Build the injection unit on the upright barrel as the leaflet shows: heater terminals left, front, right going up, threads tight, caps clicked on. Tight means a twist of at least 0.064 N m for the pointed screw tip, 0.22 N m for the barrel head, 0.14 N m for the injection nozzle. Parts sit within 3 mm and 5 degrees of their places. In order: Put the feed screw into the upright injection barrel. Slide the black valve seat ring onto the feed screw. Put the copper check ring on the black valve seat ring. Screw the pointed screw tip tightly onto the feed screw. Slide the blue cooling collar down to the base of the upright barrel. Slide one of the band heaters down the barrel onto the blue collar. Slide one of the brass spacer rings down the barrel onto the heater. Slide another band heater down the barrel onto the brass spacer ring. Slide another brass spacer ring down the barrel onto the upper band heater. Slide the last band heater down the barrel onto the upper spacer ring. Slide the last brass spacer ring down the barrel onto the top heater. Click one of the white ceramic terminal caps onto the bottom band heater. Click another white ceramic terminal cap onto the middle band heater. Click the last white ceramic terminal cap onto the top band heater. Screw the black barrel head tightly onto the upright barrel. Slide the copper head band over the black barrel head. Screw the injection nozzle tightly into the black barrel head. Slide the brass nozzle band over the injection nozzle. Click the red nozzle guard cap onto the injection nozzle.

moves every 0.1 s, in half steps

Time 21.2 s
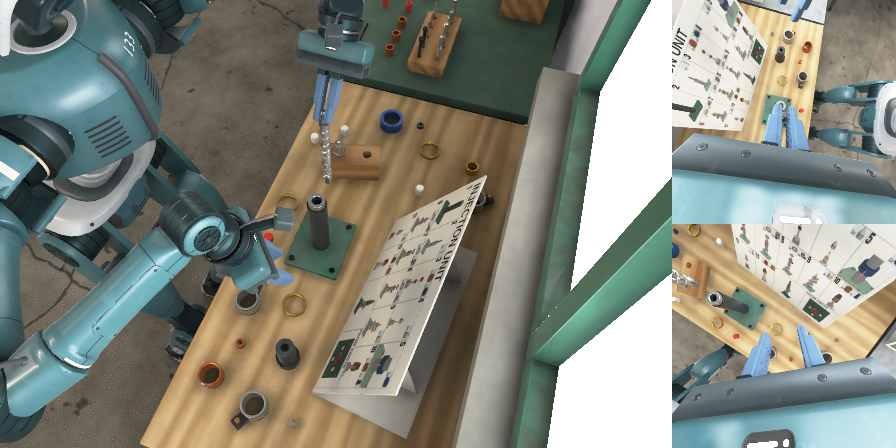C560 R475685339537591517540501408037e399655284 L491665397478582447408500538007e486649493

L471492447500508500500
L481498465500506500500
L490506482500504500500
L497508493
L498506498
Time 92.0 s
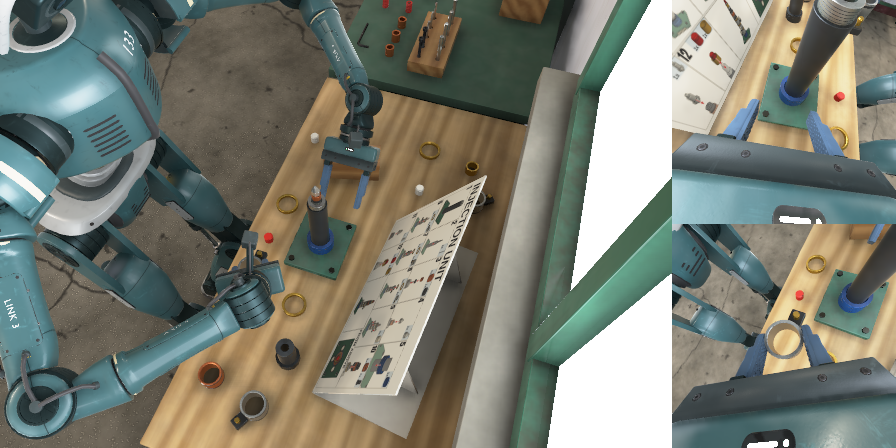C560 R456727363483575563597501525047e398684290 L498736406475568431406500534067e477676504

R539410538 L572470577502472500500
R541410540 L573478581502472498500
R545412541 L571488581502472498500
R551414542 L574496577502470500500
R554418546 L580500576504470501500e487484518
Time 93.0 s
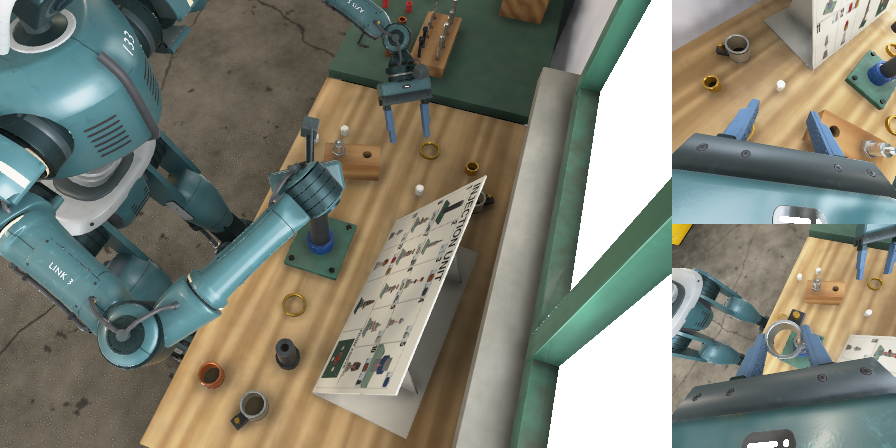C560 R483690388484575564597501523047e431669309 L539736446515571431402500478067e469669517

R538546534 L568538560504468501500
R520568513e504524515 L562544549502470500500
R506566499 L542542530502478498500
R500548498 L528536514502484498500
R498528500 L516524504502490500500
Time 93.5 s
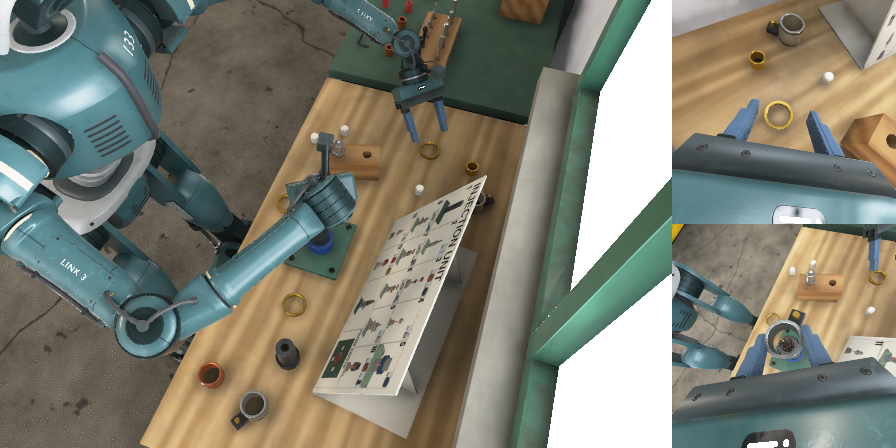C560 R487704391485575564597500523047e433674314 L551746455529572437409500458067e471674512

R500516498 L508516501502494500500
hold
R498502498
hold
L500500500
R500500500
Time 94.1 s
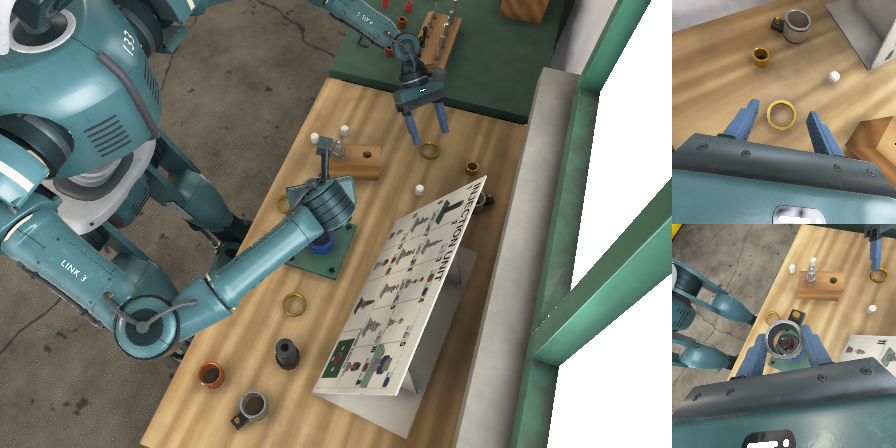C560 R487706391485575564597500523047e433675313 L552747455530573438410500457067e472675511

R500502500
R500504498
R500506498
R500508498
R500510500
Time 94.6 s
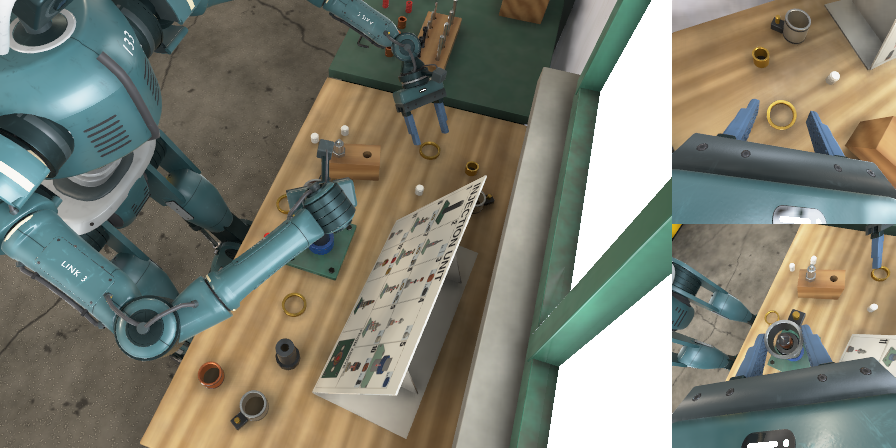C560 R487707391485575564597500523047e433676313 L552747455530573438410500457067e472675511

R500512500
R500510500
R500510500
R500508500
R500508500
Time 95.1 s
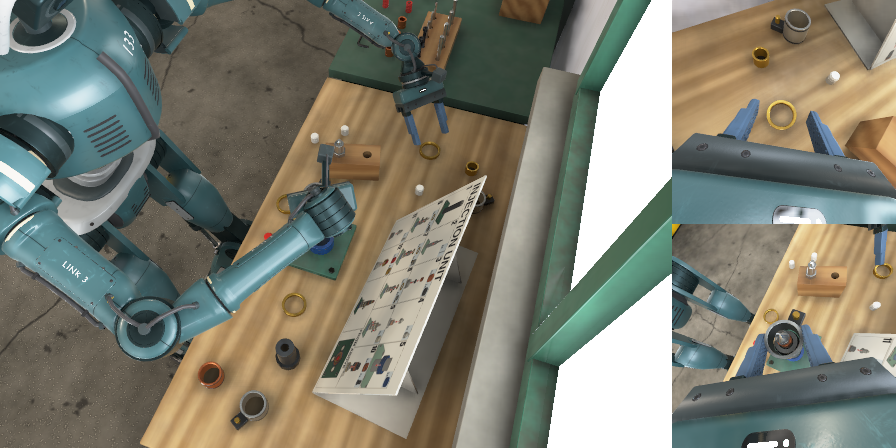C560 R487710391485575564597500523047e432677314 L552747455530573438410500457067e472675511

R498506500
R498506500
R498506500
R498506498
hold
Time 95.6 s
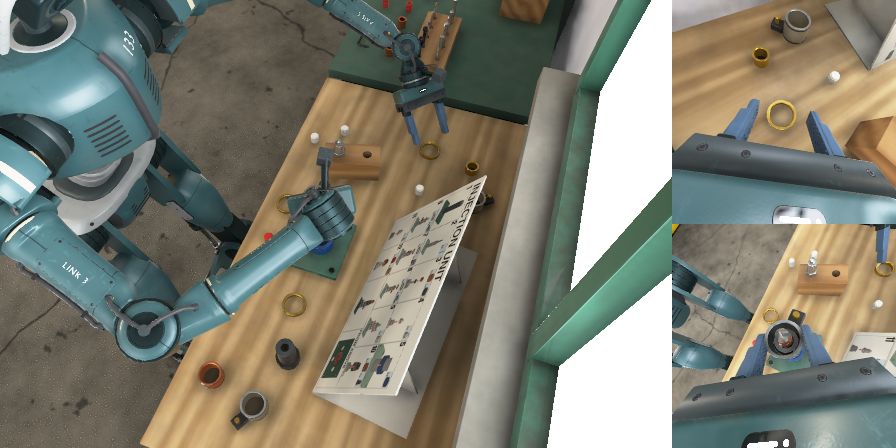C560 R487712390485575564597500522047e432678313 L552747455530573438410500457067e472675511

R500500500
hold
hold
R500510500 L503514496500500500503
R500526502 L503526490
R500550502 L506536487500500500496
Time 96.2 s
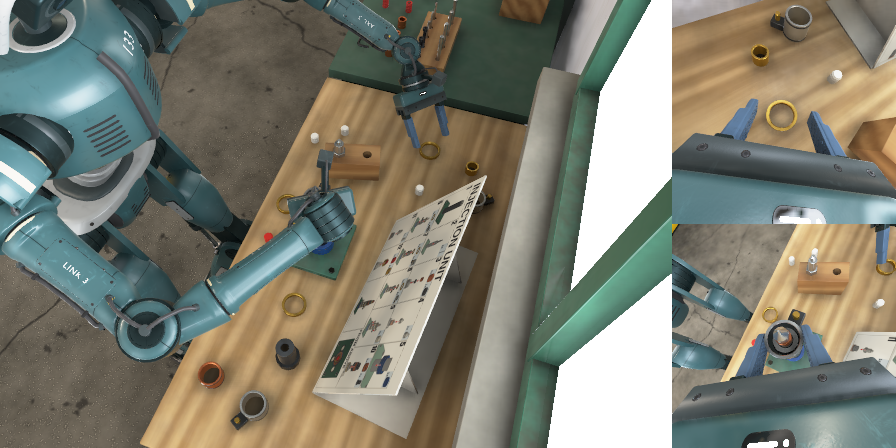C560 R487715391485575564597500523047e431680314 L552750454530573438410500457070e473677510

R500566500 L508536487
R502576500 L503528492
R504580499 L501514496
R504574501 L500504498
R500568502 L500502498
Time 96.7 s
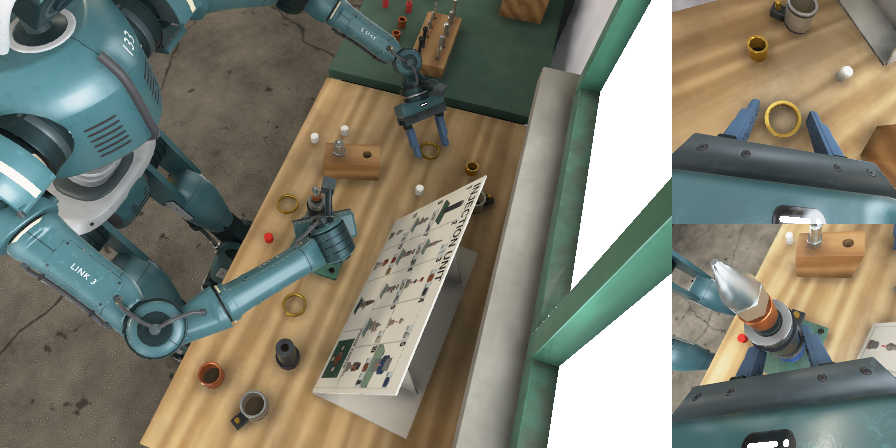C560 R487734391484575564597501523047e430688318 L553756452530573438410500457066e474681506

R500554502
R499538504
R500518502500500500500
R500510502
hold
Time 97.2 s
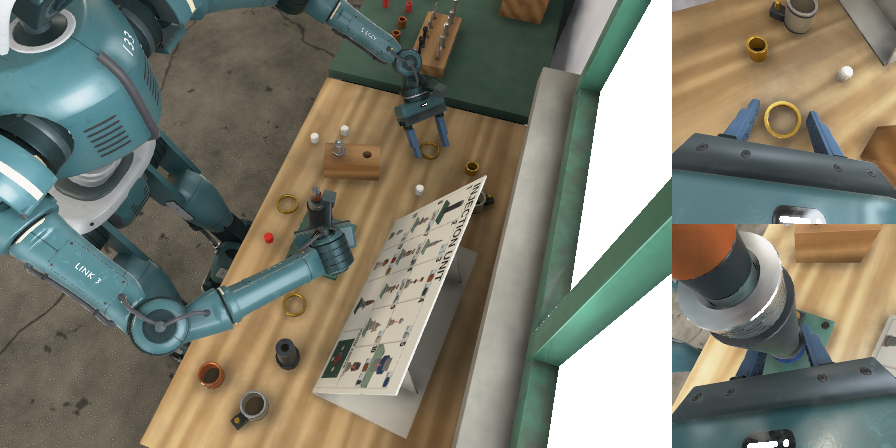C560 R487743391485575564597501523047e429692320 L553756452530573438410500457066e474681506

hold
R500500502
hold
R500500502500500500517 L500500500500500500460
L500500500500500500460
L500500500500500500460
L500500500500500500460
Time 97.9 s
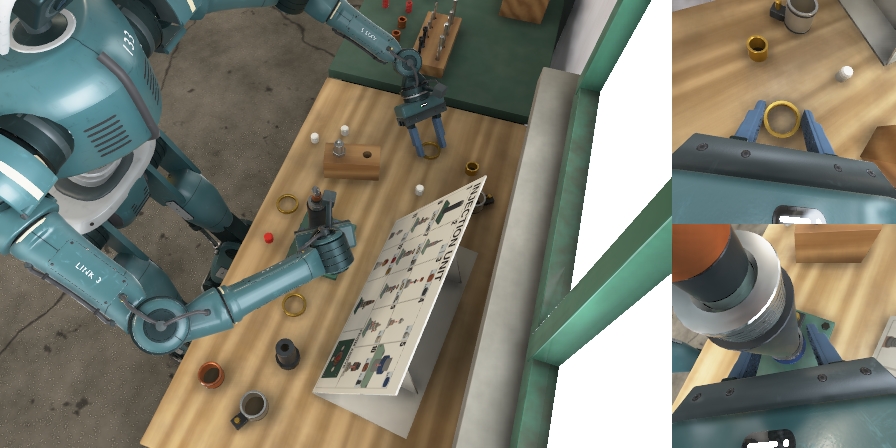C560 R487743391485575564597501523061e429692320 L553756452530573438410500457051e474681506

L500500500500500500490
L500500500500500500490
R500498498 L500498500500500500490
R503492490 L500488500
R505480480 L496472497500504500500
R507462467 L482454483500514500500
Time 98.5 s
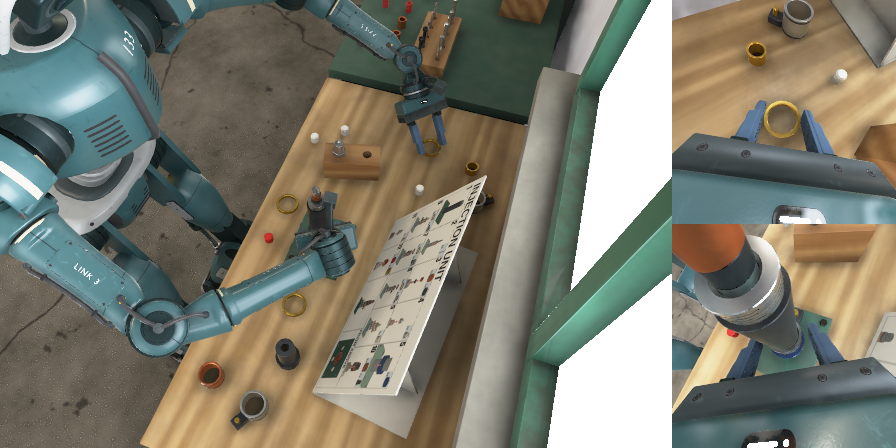C560 R488741388485575564597501523064e429691319 L553752451528573438409500459050e474679507

R507448454498502500500 L466438467500524500500
R495448433498504500500 L454428457500528500500
R478458416498506500500 L445422450500528502500
R471468403496506499500 L439420443500528502500
R468476398496504499500 L438424439500528500500
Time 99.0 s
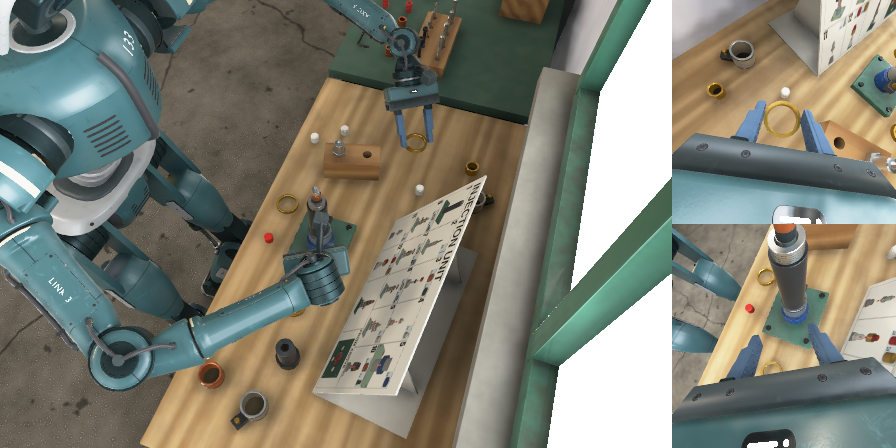C560 R484729368488577563598500518064e422684306 L539733439512573433402500482050e472670513

R466486398496504499500 L434428438498530500500
R464494398496506501500 L432430436498528502500
R462500400496506501500 L431432434500528502500e506474499
R461504404498504500500 L433436434500528500500
R459510405498504500500 L433438434500528500500
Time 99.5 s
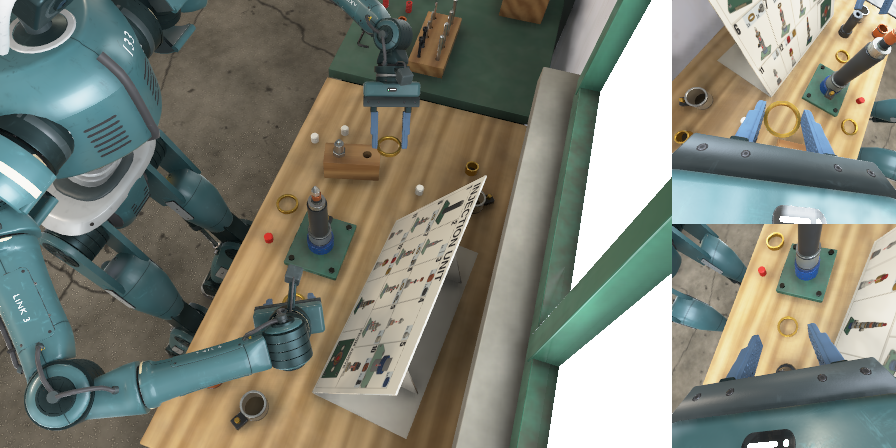C560 R474728341491579561599500513064e406681293 L521715422495573432400500508050e473664514

R458514401496506499500 L431438434500528500500
R460520401496506499500 L432442436500528502500
R459524403496504501500 L432448436498528502500
R463528406496504501500 L434452436498530500500
R465532408496506499500e465490487 L432454436500532500500
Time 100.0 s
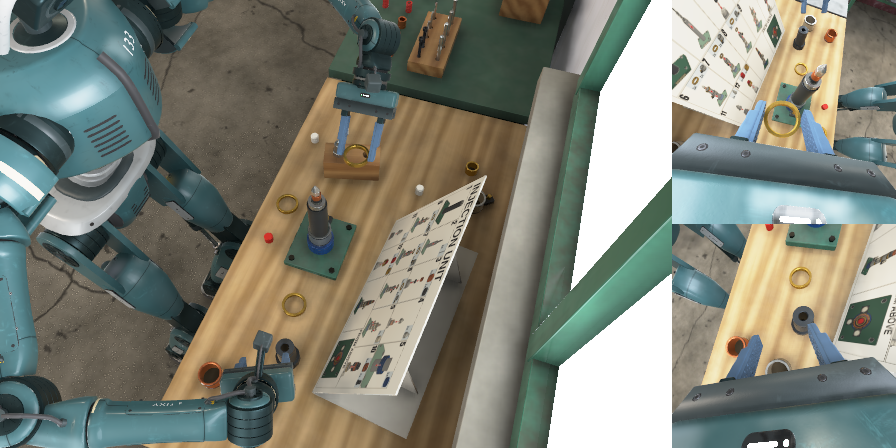C560 R463734315494581558600501508064e392679286 L503700405477573435406501534050e479661507

R467538421496506499500e471492490 L429454433500532500500
R469542435496504499500 L427462431500532500500e532486444
R476538454496504501500 L432480436500536500500e531492440
R484530469 L439498445500536502500e527502439
R492522485498502500500 L462532466500526502500e517518454
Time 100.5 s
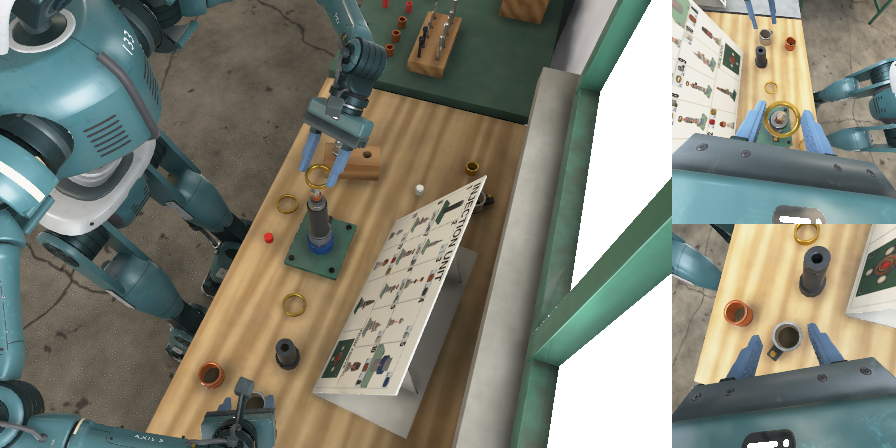C560 R457743302496582557600501505064e387678285 L486695389458573446421500561050e487659491

R497514495 L484558488500516500500e505528479
L494560499e499526496
L500544502
L500526500
L500516500
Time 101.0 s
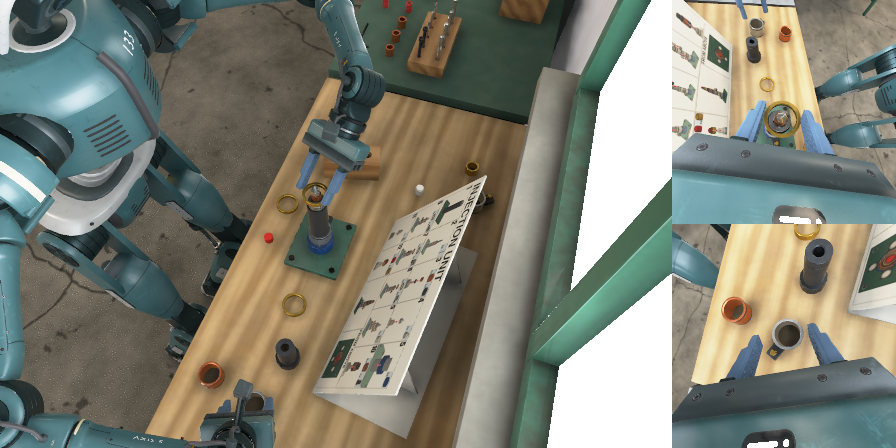C560 R456745301497583556600501504064e386679285 L485707388456573448424500565050e487665489

hold
hold
L500500500
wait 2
L500502500
L502506498
L500510498
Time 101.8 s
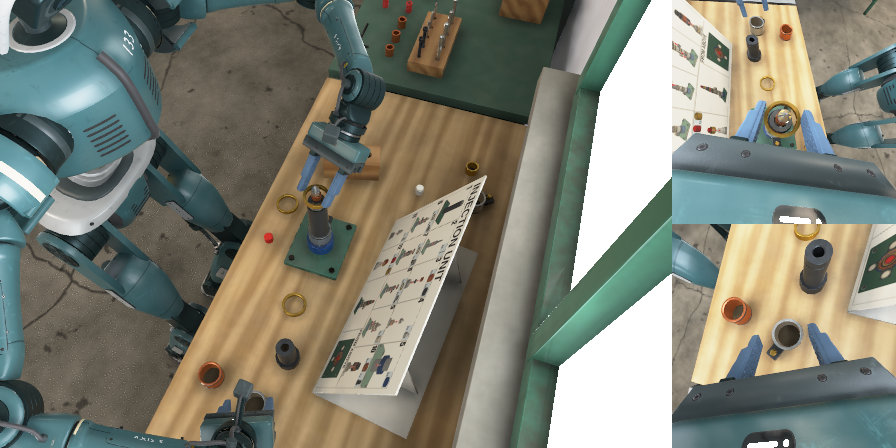C560 R457745302497583556600501504064e386679285 L485708388456573448424500565050e487665488

L500514500
L500514500
L500514500
L500512500
L502512498
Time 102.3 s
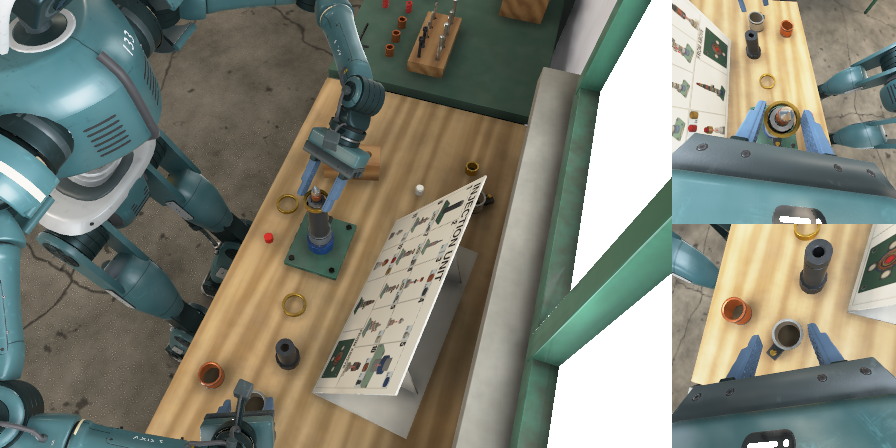C560 R457745302497583556600501504064e386679285 L485712388456573448424500565050e487667488

L502510498
L500508500
L500506500
L500508500
L500508500
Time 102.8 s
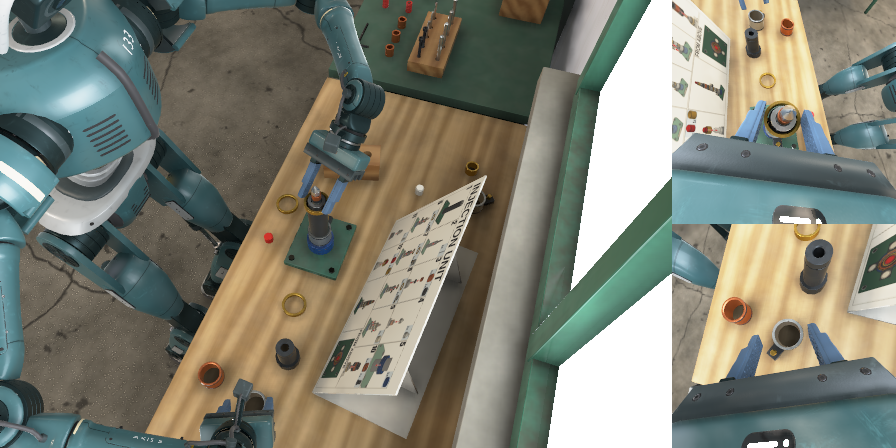C560 R456745302497583556600501504064e386679285 L485713388456573448424500565050e487668488

L500510500
hold
hold
L502500500
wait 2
R501514504 L500512500
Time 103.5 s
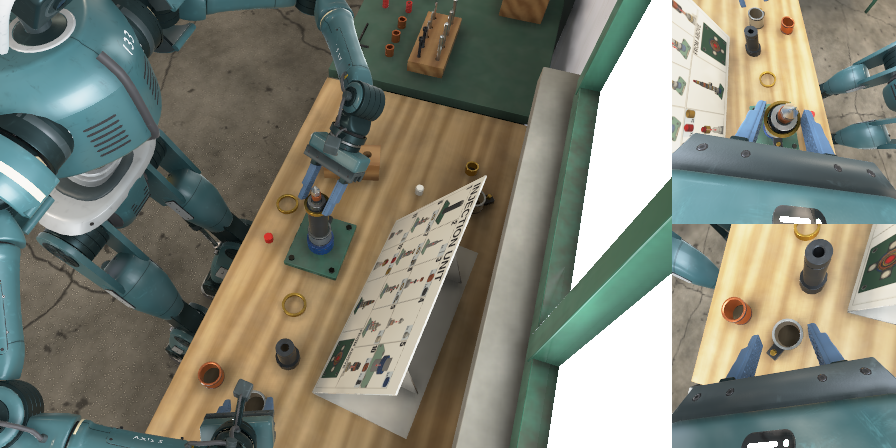C560 R457745302497583556600501504064e386679285 L485715388456573448424500565050e487668488

R501530508 L500526500
R501538510 L502550500
R501536510 L504566499
R501530508 L502574498
R501520504 L502572498
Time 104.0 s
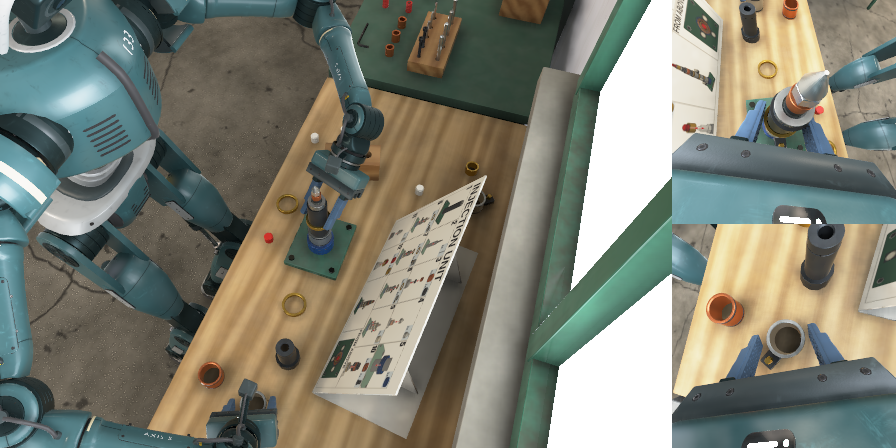C560 R457753304497583556600501504064e388682287 L485730388455573448424500565050e486675486

L502556498
R500504500 L502538498
L502520500
L502508500
L502502500
hold
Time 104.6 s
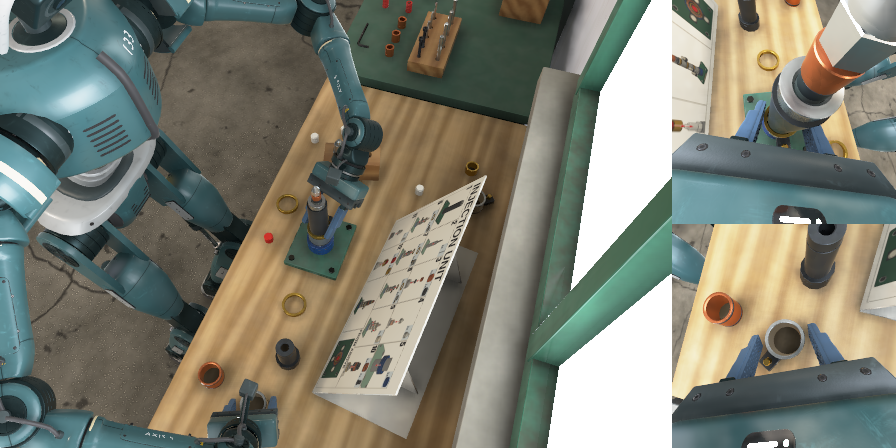C560 R457754304497583556600501504064e388683287 L485737388456573448424500565050e485679485

hold
L500500500500500500500
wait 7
R500500500500502500460 L500500500500500500516
R500500500500502500460
R500500500500500500460
R500500500500498500460
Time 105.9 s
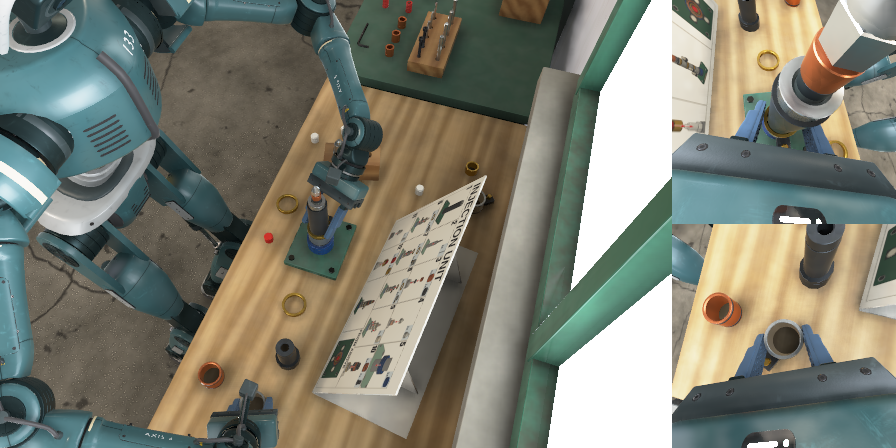C560 R457754304498583556600501504049e388683287 L485737388456573447424500565050e485679485

R500500500500500500490
R500500500500500500490
R500500500500500500490
hold
R500496500 L502498502
R500484502500502500500 L505488507
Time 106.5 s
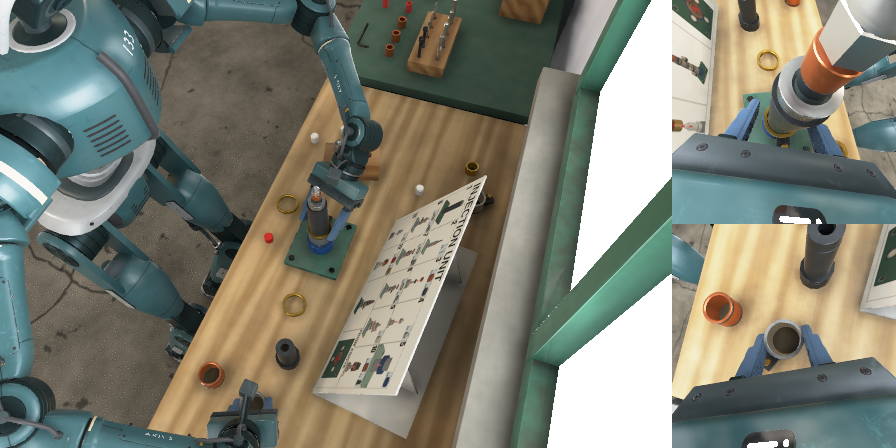C560 R457754304497583556600501504048e388683287 L485737388456573448424500565066e485679485

R501466508500506500500 L512476516
R507448523500514500500 L520458527
R514432540500522500500 L524446542502500498500
R522424556500526500500 L508448560505504497500
R527424566502526500500 L485460575507506495500
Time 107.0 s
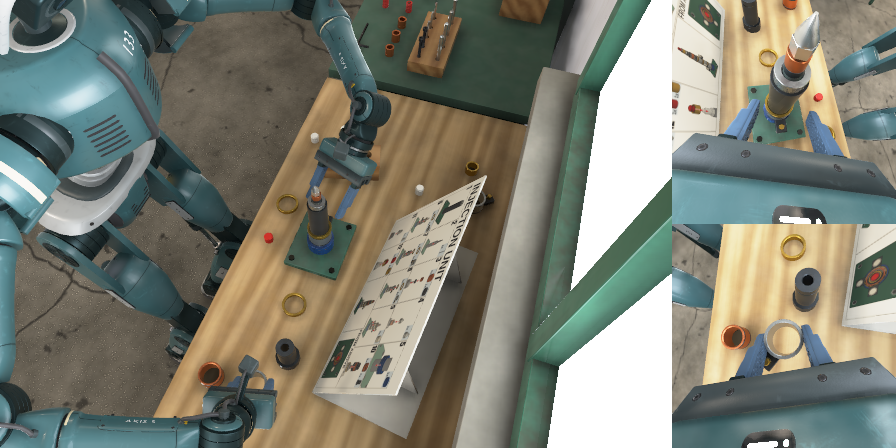C560 R459740312506583555599500489048e382677284 L489726397456574449424500565066e484673493

R530428573502524500500 L460492579507508495500
R531428577500526500500 L444524579507508493500
R531432579500526500500 L437556570507508495500
R531434581502526500500 L441570558507508495500
R531436583502526500500 L447572543507506495500
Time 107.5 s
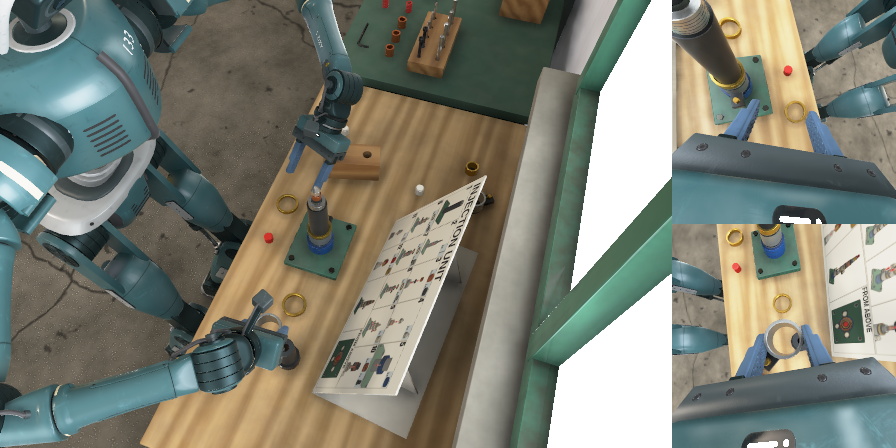C560 R467722332518583553594501467048e384674283 L476734416457579457429500570066e475671508

R529434583500526500500 L455566530505504497500
R531438583500524500500 L471550516502504498500e495508503
R534442586502526500500e559486512 L483540508502502498500
R535446584502526500500 L494524499
R533446583500526500500 L494516497
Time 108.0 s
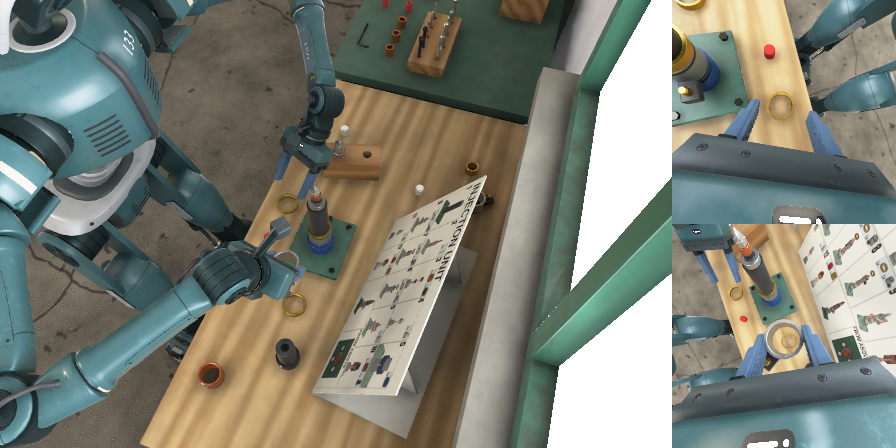C560 R476706354530583548584501446048e397671286 L469747420458581460430500572066e474674510

R530450585500526500500
R532452589500528500500
R533452594500530500500
R531458593502532500500 L500500500500502500500
R530476589502534500500
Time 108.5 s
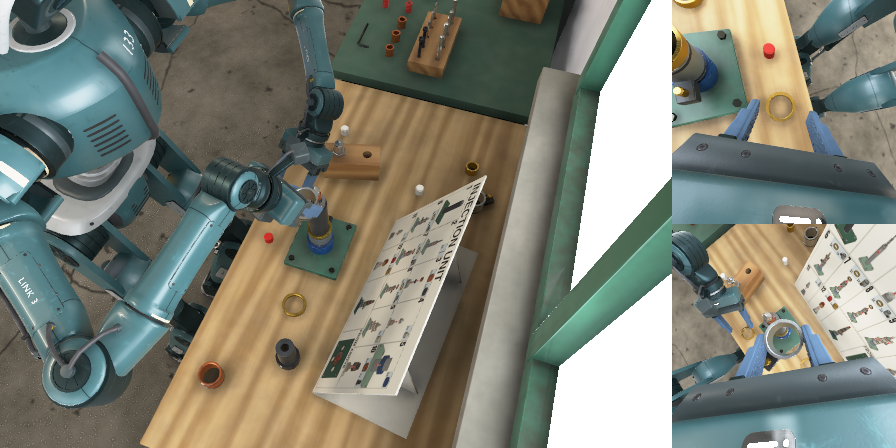C560 R483694376540583539569500428048e420667297 L468747420458581460430500572066e474674509

R528502575500534500500
R517536549500526500500
R507558519500516500500
R500556502
R498540500
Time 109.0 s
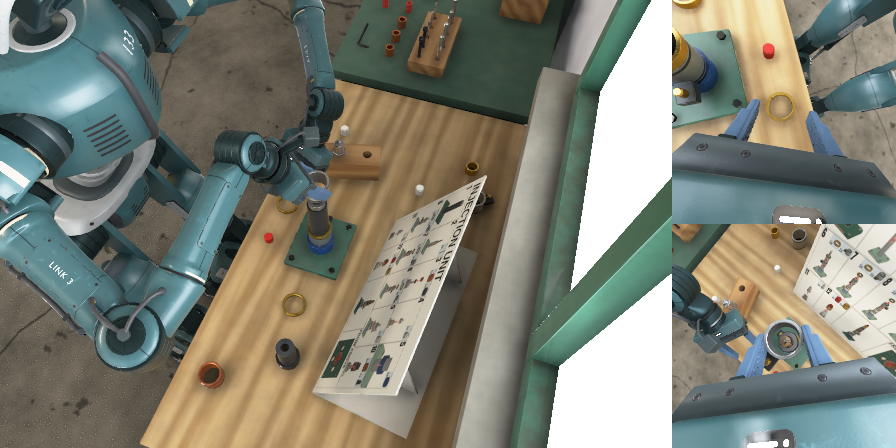C560 R488702389548583529551500414048e430670307 L468747420458582460431500572066e474674509

R500526500
R502514500
hold
hold
hold
R498500500
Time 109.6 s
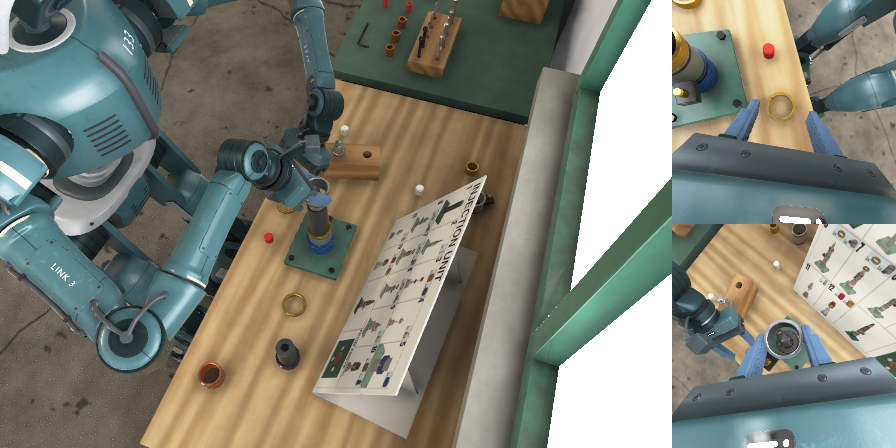C560 R488706389548583529552501414048e429673307 L468747420458581460431500572066e474674509

R496502497502502500500
R496506497
R498510498
R500512500
R500512500
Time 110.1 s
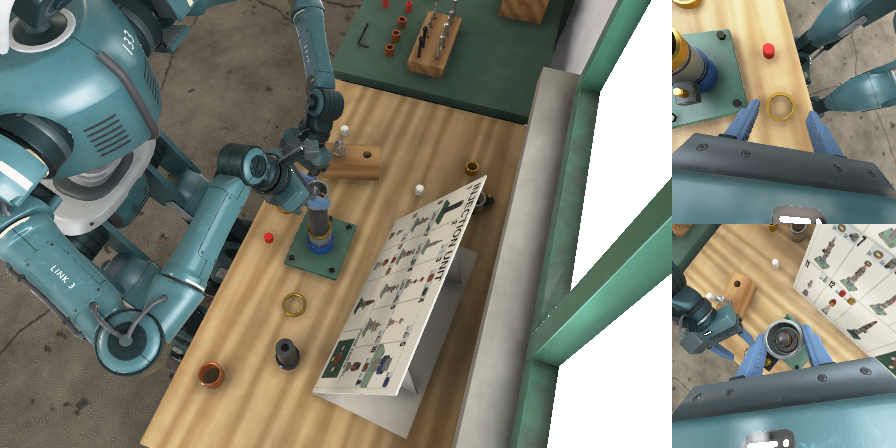C560 R488708389548583529551501414048e428674307 L468747420458581460431500572066e474674509

R500510502
R500508500e500498500
R502508500e500498498
R502508498
R500508500
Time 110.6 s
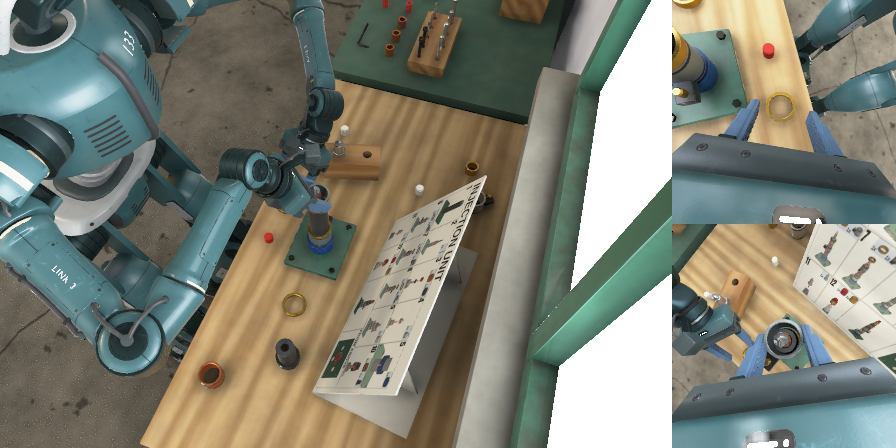C560 R488711389548583529551501414048e428675307 L468748420458581460431500572066e474675509

R500506500
R500506502
R500506502
hold
R500500500500500498500
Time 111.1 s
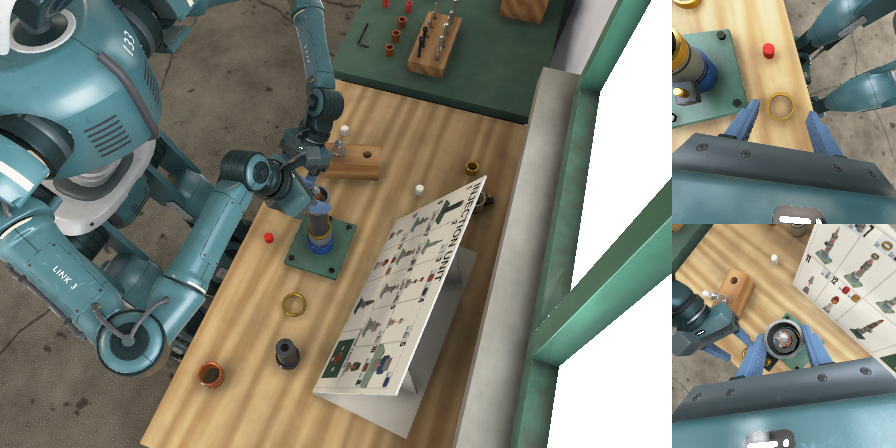C560 R488712389548583529551501414048e428676307 L468747420458581460431500572066e474675509

hold
hold
R500510500 L497512493
R502526500 L492526485
R502546498 L490536482
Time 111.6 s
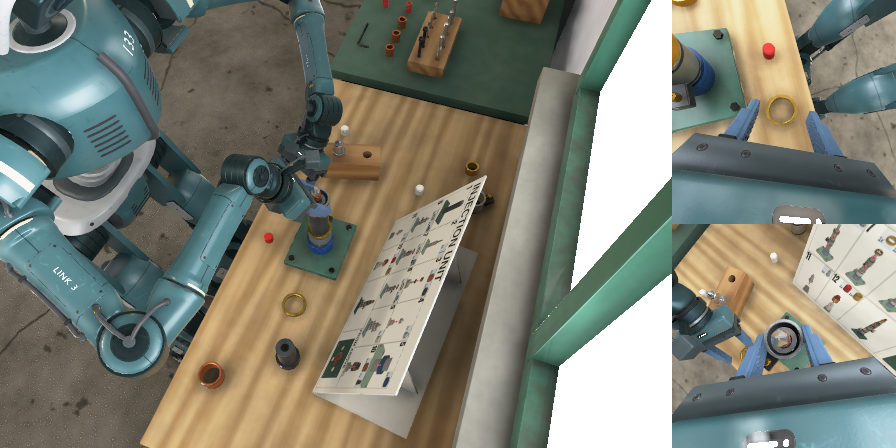C560 R488716389548583529551501414048e427677307 L467751418458581460431500572066e474676508

R500560498 L492536485
R500568498 L493528491
R500564498 L495518495
R500550500 L498508498
R500532500
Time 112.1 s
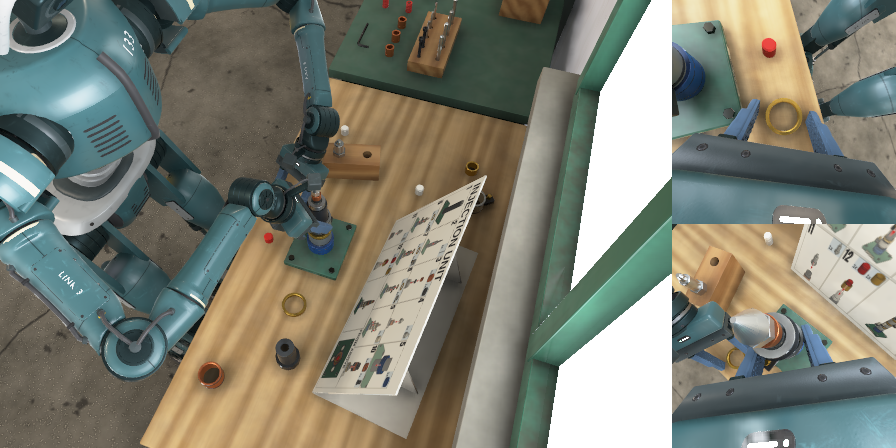C560 R488731389548583529551501414048e424685308 L466756416458581460431500572066e475680504

R500520500
R500512500
hold
hold
R500500500500500500500 L500502500
hold
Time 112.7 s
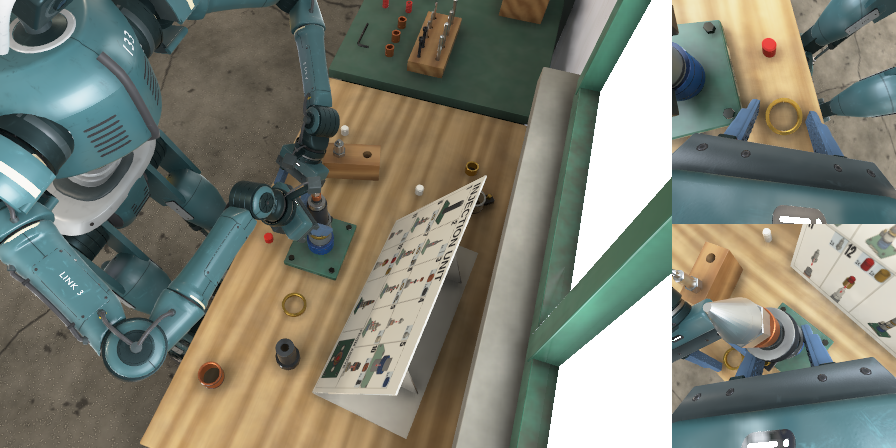C560 R488733389549582529551501414048e423687309 L466756416458581460431500572066e475680504

hold
hold
R500500500500500500518 L500500500500500500460
L500500500500500500460
L500500500500500500460
L500500500500500500460
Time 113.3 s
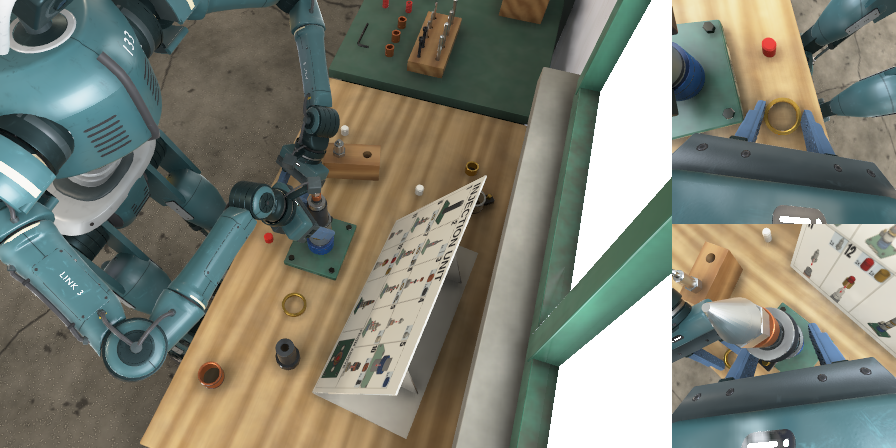C560 R488733389549582529551500414066e423687309 L466756416458581460431500572050e475680504

L500500500500500500490
L500500500500500500490
R498496500 L500494500500500500490
R490486497 L498482500500498500500
R482472487500498502500 L498464498
R471464474497496504500 L499442496500496500500
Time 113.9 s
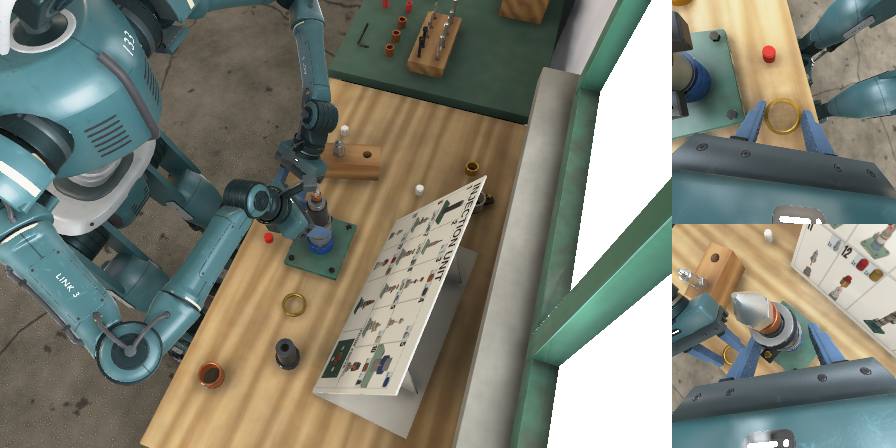C560 R485729387548583529552501414066e422685307 L466751416459582460430500572050e475678506

R466472455495492505500 L503422492500492500500
R464502430495486509500 L507408491500490500500
R464534410494482511500 L510398485500488500500
R467552404492482511500 L516394476500486500500
R470558411493484509500e441484459 L518396470500486502500e515462492
